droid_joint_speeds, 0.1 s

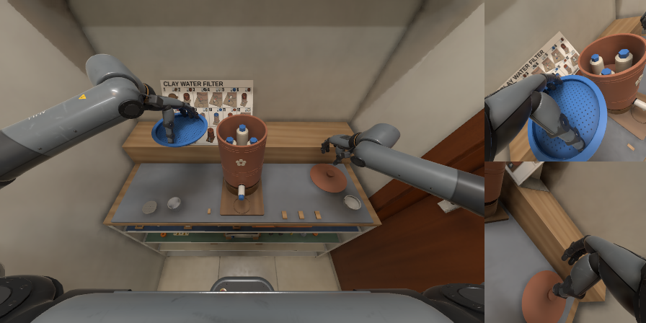R joints 25 84 -44 110 55 -39 28, 586 -375 217, 5 -10 -99, 96 27 2, 52, tips 17 12 124, 27 81 125, 6 81 124, -13 41 66. L joints 42 78 -31 125 75 -69 38, 551 200 386, -7 -8 -99, -94 35 4, 96, tips 19 14 121, 31 -122 113, 6 -123 114, -19 -121 112. Torso joints 777. Base. Head 0 50. Camera 128 0 727, 64 0 -77, 0 -100 0

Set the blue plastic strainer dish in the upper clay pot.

[0.00, -0.01, 0.00, -0.01, 0.00, 0.00, -0.01, 0.45, 0.000, 0.000, 0.000, 0.000, 0.000, 0.000, 0.000, 0.000, 0.000, 0.000, 0.000, 0.000, 0.36, -0.39, -0.19, -0.12, -0.06, -0.20, 0.02, 0.00, 0.000, 0.000, 0.000, 0.000, 0.000, 0.000, 0.000, 0.000, 0.000, 0.000, 0.000, 0.000, 0.000, 0.000, 0.000, 0.00, 0.00, 0.00]
